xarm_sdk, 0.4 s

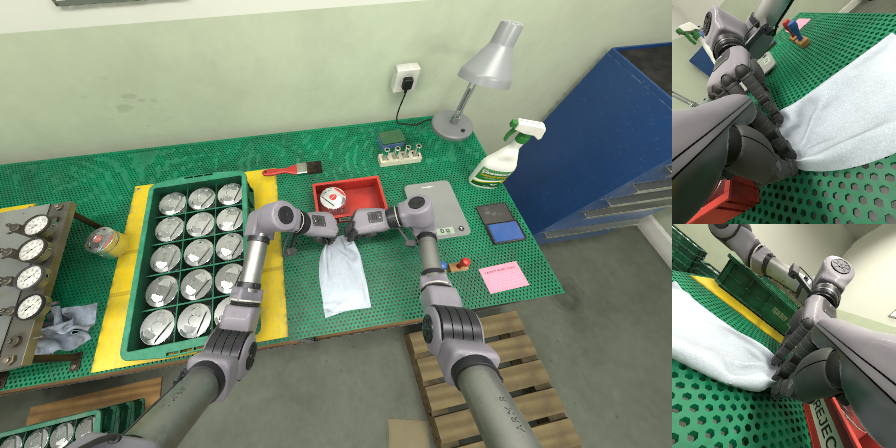R 531 -5 32, -6 47 -88, -20 86 47, 0, tips 14 38 126, 21 49 125, 5 48 126, -12 43 56, -28 40 51. L 516 65 25, 6 -6 -100, -30 95 -8, 0, tips 15 -35 126, 21 -50 126, 5 -49 126, -11 -40 66, -27 -37 59. Base. Head 6 63. Camera 223 7 739, 44 5 -89, 11 -99 0
right.set_servo_cartesian([531.2, -5.0, 32.1, 151.9, 2.4, -168.1])
right.set_gripper_position(0)
right.move_thumb(14.0, 38.2, 126.1)
right.move_index(20.6, 49.3, 125.3)
right.move_middle(5.0, 48.1, 126.0)
right.move_ring(-11.8, 43.3, 55.6)
right.move_little(-27.7, 40.2, 50.8)
left.set_servo_cartesian([515.7, 64.8, 24.8, -175.6, 1.9, -162.5])
left.set_gripper_position(0)
left.move_thumb(14.7, -35.3, 125.7)
left.move_index(20.6, -50.0, 125.5)
left.move_middle(5.0, -48.6, 126.3)
left.move_ring(-11.3, -40.1, 65.8)
left.move_little(-27.0, -37.5, 59.1)
base.move(0.0, 0.0, 0.0)
head.move(6.5, 63.5)

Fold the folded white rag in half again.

right.set_servo_cartesian([529.8, -4.6, 31.4, 151.9, 2.3, -168.2])
right.move_thumb(21.1, 83.4, 101.4)
right.move_index(18.7, 27.6, 114.6)
right.move_middle(5.0, 27.6, 113.1)
right.move_ring(-11.6, 43.4, 55.6)
right.move_little(-27.5, 39.9, 51.3)
left.set_servo_cartesian([510.4, 66.3, 33.2, -172.8, 2.9, -162.5])
left.move_thumb(20.7, -78.3, 101.7)
left.move_index(18.6, -28.0, 114.5)
left.move_middle(5.0, -27.6, 112.3)
left.move_ring(-11.4, -40.1, 60.6)
left.move_little(-27.1, -37.5, 54.9)
base.move(0.1, 0.0, 0.0)
